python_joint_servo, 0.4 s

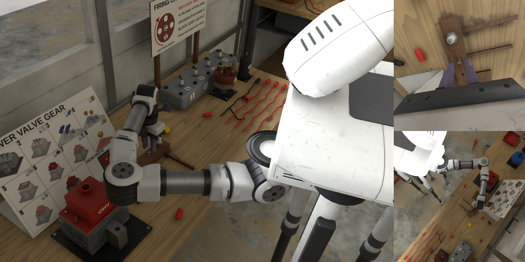R joints -31 93 88 112 87 91 26, 657 -198 77, 0 0 -100, -96 29 0, 26. Torso joints 643. Base. Camera 256 667 957, 20 -74 -64, -95 -30 5
arm.servo_j([-0.533, 1.615, 1.532, 1.948, 1.513, 1.590, 0.445])
arm.gripper.move(0.026)
torso.move(0.643)
base.move(0.000, 0.000, 0.000)

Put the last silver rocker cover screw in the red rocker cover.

arm.servo_j([-0.534, 1.609, 1.541, 1.949, 1.524, 1.582, 0.445])
